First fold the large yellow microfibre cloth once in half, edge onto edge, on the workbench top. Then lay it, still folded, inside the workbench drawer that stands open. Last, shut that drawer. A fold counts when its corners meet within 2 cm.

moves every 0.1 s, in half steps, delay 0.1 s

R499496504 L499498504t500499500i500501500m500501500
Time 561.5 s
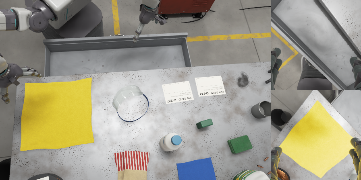C571 R406695319500600500564500577126t500425646i512574647m488574647e337672375 L528703394500600500436500423126t500575645i512426647m488426647e544686480

R504500501498502499500t500506500i500494500m500494500 L493500500498502499500t500494500i500506500m500506500
R509504497498506499500t500512500i500489500m500489500e512488501 L485502494495508497500t500488500i500512500m500512500e497496498
R520512489497510498500t500511500i500489500m500489500e518476505 L471508485491516496500t500488500i500512500m500512500e492484502
R531518483493514495500t500510499i500490499m500490499e522476500 L459514479487522494500t500490500i500511500m500511500e488474506
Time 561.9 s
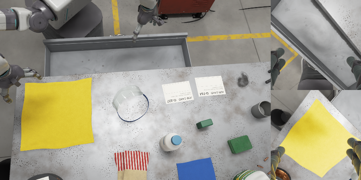C571 R408696317501600499567500574111t500435646i512564647m488564647e339670376 L525704392502600497432499427110t500564646i512437647m488437647e543684480

R540524477493518493500t500507500i500489500m500489500e524484490 L447518471484526491500t500493500i500511500m500511500e484468506
R543528473493522493500t500506500i500489500m500489500e524492483 L441520466482530490500t500495500i500511500m500511500e484472501
R543528473493522493500t500505500i500488500m500488500e523496477 L442520465482530490500t500495500i500511500m500511500e490492493
R545528473490522493500t500506500i500489500m500489500e522504471 L441522466481530492500t500494500i500511500m500511500e496506485
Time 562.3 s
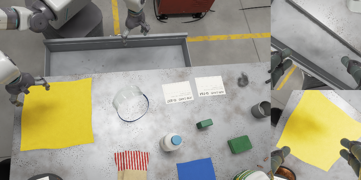C571 R417703311505600494577500563090t500443646i512551647m488551647e343667373 L513709384507598484418497443090t500557646i512450647m488450647e540679481

R544526475490522493500t500507500i500489500m500489500e524504473 L442522468481530492500t500493500i500511500m500511500
R547528474491522492500t500508500i500488500m500488500 L441522466480532491500t500492500i500512500m500512500
R544526475491520492500t500509500i500489500m500489500 L441520466480532491500t500491500i500511500m500511500
R544526475493520493500t500509500i500495500m500495500 L441520466482530490500t500491500i500505500m500505500
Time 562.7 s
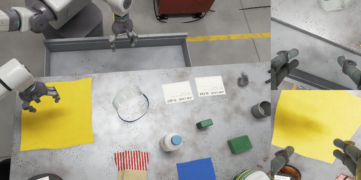C571 R427710304508599486587500550068t500452646i512538647m488538647e347667369 L500714376508595469407496465068t500548646i512463647m488463647e540681477

R544526475493522493500t500509500i500495500m500495500 L442522468482530490500t500491500i500504500m500504500
R544528475490522493500t500509500 L443522466482530490500t500491500e497528469
R547528474490522493500t500500499i500498500m500498500 L441522466480532491500t500500499e498528472
R544526475491520492500t500507499i500493499m500493499 L442520468480530491500t500493499i500508499m500508499
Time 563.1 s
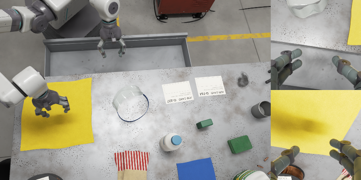C571 R437716298510597479594498535055t500461646i512533647m488533647e354664366 L487719368506589455401500487055t500539646i512466647m488466647e538685472

R545532473493520493500t500503500i500499500m500499500 L441526466482530490500t500497500i500501500m500501500
R549526471491520492500t500505499i500497499m500497499 L438522462482530490500t500495499i500503499m500503499
R549530471493520493500t500502500i500503500m500503500e549498471 L435524460483528493500t500498500i500497500m500497500
R550532469492518494500e554504467 L433524459485526494500
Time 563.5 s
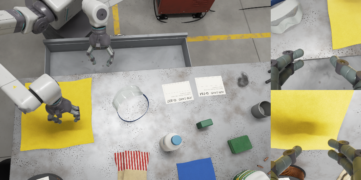C571 R447723290511596473598495520048t500465645i512531646m488531646e364663362 L474725359500583444401506509048t500535645i512469646m488469646e535689465

R552532470492516494500e554512464 L433526459486524493500
R552534470493516495500e553520461 L433528459486524493500
R541526475495512494500 L447520468487518494500
R529516483496508495500 L463512479491512496500
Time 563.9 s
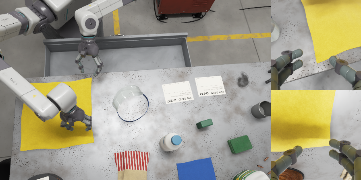C571 R458731283510594468599493510050t500466645i512533646m488533646e373666355 L460731350495577437404513524050t500534645i512467646m488467646e529693457

R516504494497504498500 L478504492494508498500
L493498500
hold
hold
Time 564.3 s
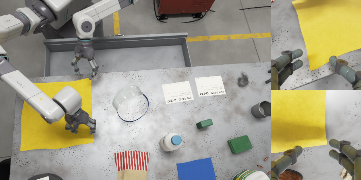C571 R460732282510594466599492508050t500466645i512533646m488533646e376666355 L457732348493576435405515527050t500534645i512467646m488467646e528694456

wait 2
R499494504
R498492506 L501494506
R498492506
L499494504
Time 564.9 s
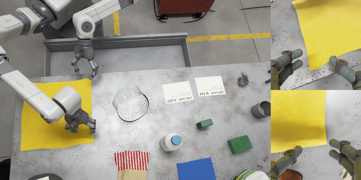C571 R460732282511594466599492508050t500466645i512533646m488533646e375665355 L457732348493576435405514527050t500534645i512467646m488467646e528694456

hold
hold
R503508495 L499510497
R507520486 L500524490
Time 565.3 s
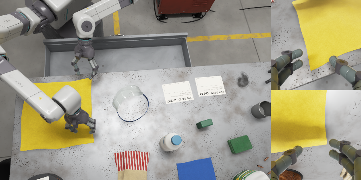C571 R460732282511594466599492508050t500466645i512533646m488533646e375665355 L457731348493576435405514527050t500534645i512467646m488467646e528693456

R512534479 L501536481500498500500e493520485
R513538477 L500542478e490520483
R510536485 L500538483e490520483
R505528493 L500528490500500500500e495518489
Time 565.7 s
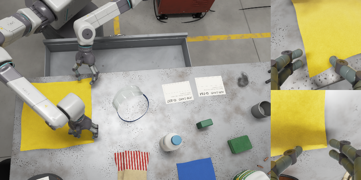C571 R462741277510594467599492508050t500466645i512533646m488533646e380669351 L457741344494576435405514526050t500534645i512467646m488467646e527698453

R500518500 L499516497e497512493
R499512502 L500512500
hold
hold
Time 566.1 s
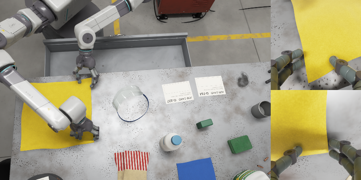C571 R463744276510594466599492508050t500466645i512533646m488533646e381670350 L457744343494576435404514526050t500534645i512467646m488467646e526699452

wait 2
Rt500502500i500498500m500498500 Lt500498500i500503500m500503500
Rt500504500i500495500m500495500 Lt500495500i500505500m500505500
hold
R501500503t500504500i500495500m500495500 Lt500495500i500505500m500505500
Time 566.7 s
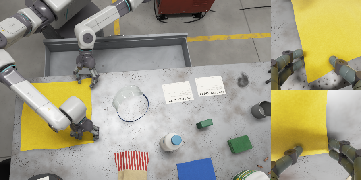C571 R463744276510594466599492508046t500467645i512531646m488531646e381670350 L457744343493576435404514526044t500532645i512470646m488470646e526699452

Rt500504500i500495500m500495500 Lt500496500i500505500m500505500
Rt500504500i500495500m500495500 L502500501t500496500i500505500m500505500
R501500503t500504500i500495500m500495500 L500500500t500496500i500505500m500505500
Rt500504500i500495500m500495500 Lt500496500i500505500m500505500
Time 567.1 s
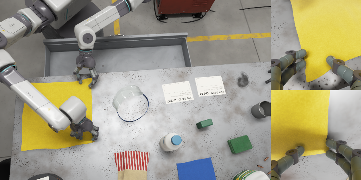C571 R463744276510594466599492508038t500470645i512526646m488526646e381670350 L457744343493576435404514526036t500528645i512475646m488475646e526699452

Rt500504500i500495500m500496500 Lt500496500i500505500m500505500
R501502503t500504500i500495500m500496500 L502502501t500496500i500505500m500505500
Rt500504500i500495500m500496500 Lt500496500i500505500m500505500
Rt500504500i500495500m500496500 Lt500496500i500505500m500505500
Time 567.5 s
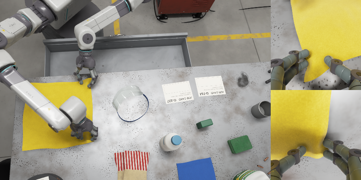C571 R463744276510594466599492508030t500474645i512520646m488521646e381670350 L457744342494576435404514526027t500524645i512480646m488479647e526699452

R499500502t500504500i500495500m500496500 Lt500496500i500505500m500505500
Rt500504500i500495500m500496500 Lt500496500i500505500m500506500
R497502501t500504500i500495500m500496500 Lt500496500i500505500
Rt500504500i500495500m500496500 Lt500496500i500505500m500506499
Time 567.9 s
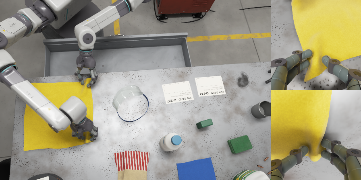C571 R463744276511594466599492508021t500478645i512517647m488516646e381670350 L458744342494576435404515526018t500519645i512487647m488481647e526699452

Rt500504500i500495500m500495500 Lt500496500i500505500m500507499
R496502502500500500500t500504500i500494499m500495500 Lt500496500i500505500
R496504502t500504500m500495500 L496504502t500496500i500505500
Rt500504500i500494499m500495500 Lt500495500i500505500m500507499
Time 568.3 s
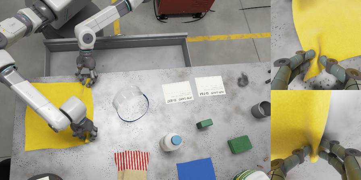C571 R463744276511593466599491508013t500482645i512514647m488510647e381670350 L458744342494576435405515526010t500514645i512492647m488482647e526699452

Rt500504500i500495500m500495500 Lt500495500i500505500m500507499
Rt500504500i500495500m500495500 Lt500495500i500506500
Rt500504500i500495500m500495500 Lt500495500m500508499
Rt500505500i500494500m500494500 Lt500494500
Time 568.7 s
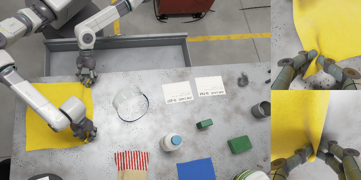C571 R463744276511593466599491508006t500486645i512512647m488506647e381670350 L458744342494576435405515526005t500511646i512495648m488483648e526699452

Rt500505500 Lt500498499i500504498m500508499
Rt500506499i500493499 Lm500509499
R494504501t500502499i500492499
Rm500496498 Lm500510498
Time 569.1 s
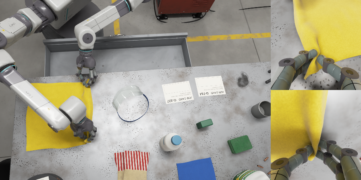C571 R463744276512593466599491508003t500487647i512510648m488505648e381670350 L458744342495576435405515526004t500511647i512495648m488484648e526699452

Ri500493499 L495506504m500510498
Rt500504499i500497499m500495498 Lm500510498
Rt500513495i500490496m500489495 Lm500510498
R496504502t500522490i500484492m500482491 L495506504m500511498
Rt500528484i500479488m500477487
Ri500480489 L495506504m500511498
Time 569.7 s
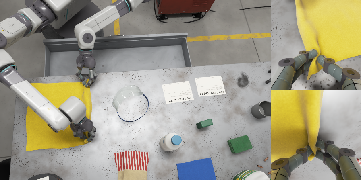C571 R463744276511593466599491508000t500488646i512505647m488504648e381670350 L458743342495576435405515526003t500511646i512495648m488487649e526699452

Lm500512497
Rt500526485 Lt500497499m500507497
R496502502 Lt500488495i500511495m500514494
Lt500479489i500518491m500520490
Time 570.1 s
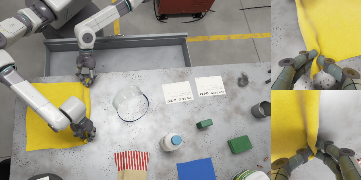C571 R463744276511593466599491508000t500488646i512505646m488504648e381670350 L458743342495576435405515526002t500511646i512495648m488490649e526699452

Lt500473484i500523487m500525487
R501496503 L499500504
R505488503 L504492505
R512472504 L511476505
